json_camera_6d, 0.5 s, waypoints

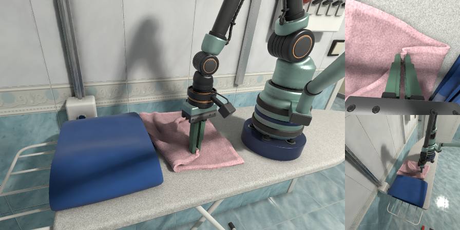R 62 90 558, -5 88 47, -86 21 -47, 6. Camera 1244, 5 -88 -47
{"arm": {"position": [0.062, 0.090, 0.558], "rotation": [0.514, 0.427, -0.744, -0.856, 0.208, -0.473], "gripper": 0.006}}

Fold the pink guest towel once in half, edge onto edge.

{"arm": {"position": [0.057, 0.058, 0.531], "rotation": [0.510, 0.428, -0.746, -0.859, 0.206, -0.469], "gripper": 0.000}}
